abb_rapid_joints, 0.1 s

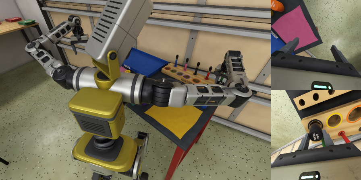R joints 70 76 -62 73 78 -88 29, 450 -568 90, 14 -10 -98, 55 83 0, 44. L joints 112 67 -91 92 -80 108 -132, 426 384 222, 0 0 -100, -36 93 0, 110. Torso joints 253. Base. Camera -349 -238 648, 72 22 -66, 27 -96 -3
T_ROB_R: MoveAbsJ [70.0,76.2,-62.3,73.4,78.3,-87.8,29.1], vmax, fine, tool0;
T_ROB_R: g_MoveTo 43.9;
T_ROB_L: MoveAbsJ [111.9,67.3,-91.2,92.5,-80.3,108.4,-132.1], vmax, fine, tool0;
T_ROB_L: g_MoveTo 110.0;
Set_torso [253.0];
Set_base [0.0,0.0,0.0];

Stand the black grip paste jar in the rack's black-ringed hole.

T_ROB_R: MoveAbsJ [69.9,76.2,-62.4,73.6,78.3,-87.7,29.3], vmax, fine, tool0;
T_ROB_R: g_MoveTo 37.9;
